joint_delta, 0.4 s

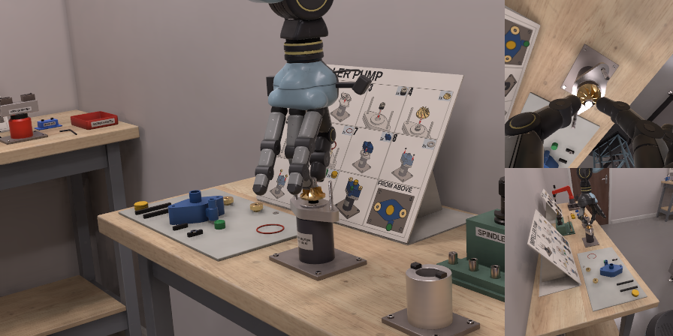R joints 70 71 61 84 113 -65 -40, 684 -454 1002, 0 0 -100, -72 -69 0, 20, tips 0 -23 176, 30 124 157, 0 21 178, -30 116 164. Torso joints 680. Base. Camera 226 -1652 1334, 28 93 -24, 95 -31 -8

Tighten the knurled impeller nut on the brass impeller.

R517532547500457465115499t500500500i500500500m500500500r500507494 T499 B500500500
